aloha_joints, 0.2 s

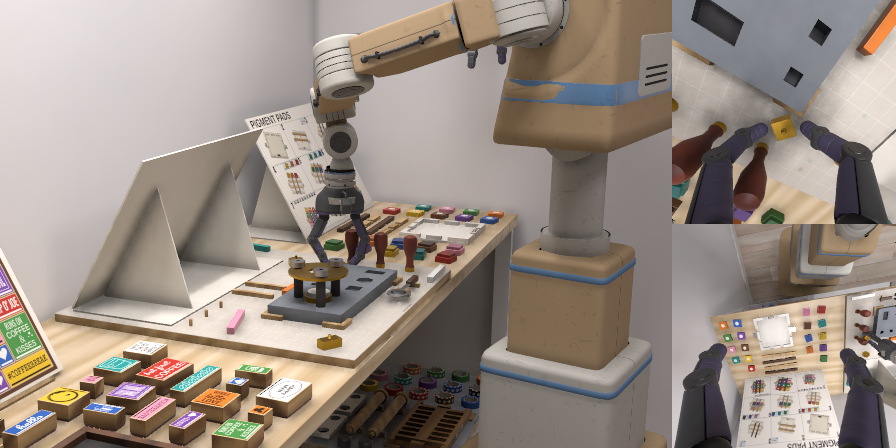R joints 132 30 -93 124 -84 40 96, 287 -196 401, 0 0 -100, 0 100 0, 126, tips 0 -74 146, 0 74 147. L joints 72 17 -102 72 -68 -11 10, 400 188 33, 0 0 -100, 71 70 0, 36, tips 0 27 146, 0 -26 147. Torso joints 599. Base. Camera -598 1701 540, 54 -81 -23, -83 -56 1
[1.262, 0.296, -1.785, 1.261, -1.187, -0.195, 0.171, 0.29, 0.000, 0.027, 0.146, 0.000, -0.026, 0.147, 2.303, 0.518, -1.615, 2.165, -1.469, 0.698, 1.671, 1.00, 0.000, -0.074, 0.146, 0.000, 0.074, 0.147, 0.599, 0.000, 0.000, 0.000]

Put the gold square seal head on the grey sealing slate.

[1.262, 0.296, -1.785, 1.262, -1.187, -0.195, 0.171, 0.22, 0.000, 0.022, 0.146, 0.000, -0.021, 0.147, 2.303, 0.518, -1.615, 2.164, -1.469, 0.698, 1.671, 1.00, 0.000, -0.074, 0.146, 0.000, 0.074, 0.147, 0.599, 0.000, 0.000, 0.000]
